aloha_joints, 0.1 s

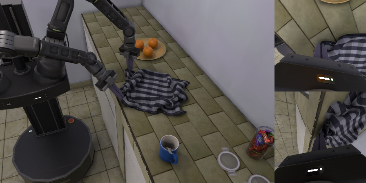R joints -58 75 24 73 -75 36 -85, 299 473 46, 34 50 -80, -49 82 30, 2. L joints -12 -11 -93 117 -20 42 64, 82 599 44, 0 2 -100, 72 70 1, 3. Torso joints 569. Camera 1091 252 879, -67 26 -70, 35 94 2
[-0.208, -0.192, -1.619, 2.049, -0.353, 0.738, 1.116, 0.03, -1.009, 1.302, 0.423, 1.276, -1.307, 0.629, -1.478, 0.01, 0.569]

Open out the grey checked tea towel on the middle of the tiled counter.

[-0.032, -0.177, -1.438, 2.036, -0.319, 0.772, 1.086, 0.05, -0.883, 1.247, 0.474, 1.369, -1.299, 0.466, -1.508, 0.00, 0.569]
